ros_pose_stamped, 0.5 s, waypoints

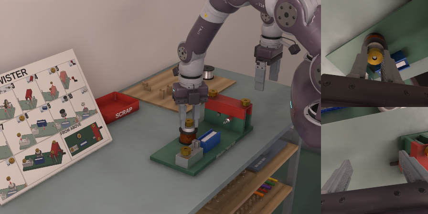R 224 -312 139, 0 0 -100, 37 93 0, 94. L 432 -79 78, 0 0 -100, -90 -43 0, 29. Base. Camera 194 1313 790, 21 -88 -43, -97 -23 2
right_pose: {position: {x: 0.2244, y: -0.3123, z: 0.1388}, orientation: {x: -0.189, y: -0.982, z: -0.001, w: 0.001}}
right_gripper: {position: 0.0940}
left_pose: {position: {x: 0.4318, y: -0.0789, z: 0.0780}, orientation: {x: -0.847, y: 0.532, z: 0.001, w: 0.000}}
left_gripper: {position: 0.0286}
base: {forward: 0.0000, left: 0.0000, turn_left: 0.000}

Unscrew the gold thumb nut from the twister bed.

right_pose: {position: {x: 0.2242, y: -0.3121, z: 0.1388}, orientation: {x: -0.189, y: -0.982, z: -0.001, w: 0.001}}
left_pose: {position: {x: 0.4316, y: -0.0793, z: 0.0784}, orientation: {x: -0.790, y: 0.614, z: 0.001, w: 0.001}}
left_gripper: {position: 0.0446}
